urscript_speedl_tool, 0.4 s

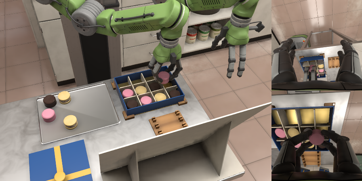R 112 670 676, -2 100 0, 95 1 32, 21, tips 19 -19 145, 18 19 145, -18 20 145, -18 -20 145. L 324 596 684, 0 100 0, 16 0 -99, 126, tips 19 73 147, 18 -74 146, -18 -74 146, -18 74 146. Base. Camera 1630, 1 75 67, 100 -1 0

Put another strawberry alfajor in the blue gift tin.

speedl(in_tool([0.000, 0.048, 0.008, 0.00, 0.00, 0.00]), a=5) # right
rq_move(242) # right
set_thumb([0.000, 0.000, 0.000]) # right
set_index([0.000, 0.000, 0.000]) # right
set_middle([0.000, 0.000, 0.000]) # right
set_ring([0.000, 0.000, 0.000]) # right
speedl(in_tool([-0.001, 0.000, 0.000, 0.00, 0.00, 0.00]), a=5) # left
rq_move(0) # left
set_thumb([0.000, 0.000, 0.000]) # left
set_index([0.000, 0.000, 0.000]) # left
set_middle([0.000, 0.000, 0.000]) # left
set_ring([0.000, 0.000, 0.000]) # left
set_base([0.000, 0.000, 0.000])
